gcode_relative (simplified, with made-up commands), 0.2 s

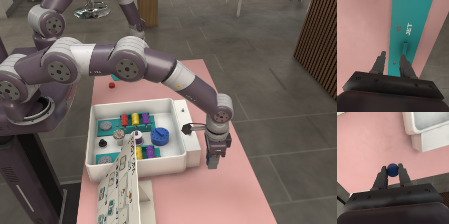R 593 -298 937, 0 0 -100, 9 100 0, 31. L 395 448 867, 0 0 -100, 11 99 0, 40. Base. Camera 380 -839 1637, 10 75 -66, 99 -13 0

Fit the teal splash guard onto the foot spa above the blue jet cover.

T1 G91 G1 X0.0 Y0.0 Z0.0 A0.0 B0.0 C0.0 S23.3
T2 G91 G1 X1.8 Y22.4 Z-13.2 A-0.2 B0.1 C3.4 S39.7
